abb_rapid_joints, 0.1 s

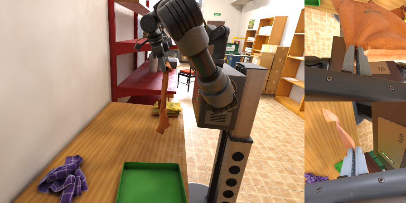R joints 146 30 -96 112 -70 72 100, 316 -135 1255, -31 20 -93, -95 -3 31, 4. L joints 146 30 -96 112 -70 72 12, 316 134 1256, -31 -20 -93, 7 -98 19, 6. Torso joints 685. Base. Camera 270 978 1414, 10 -93 -36, -99 -12 4
T_ROB_R: MoveAbsJ [146.3,29.7,-96.3,112.2,-69.9,72.0,99.6], vmax, fine, tool0;
T_ROB_R: g_MoveTo 3.6;
T_ROB_L: MoveAbsJ [146.1,29.6,-95.7,112.1,-70.3,71.9,12.1], vmax, fine, tool0;
T_ROB_L: g_MoveTo 5.5;
Set_torso [684.9];
Set_base [0.0,0.0,0.0];

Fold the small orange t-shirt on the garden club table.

T_ROB_R: g_MoveTo 0.5;
T_ROB_L: MoveAbsJ [146.1,29.6,-95.8,112.0,-70.4,72.1,11.9], vmax, fine, tool0;
T_ROB_L: g_MoveTo 7.1;
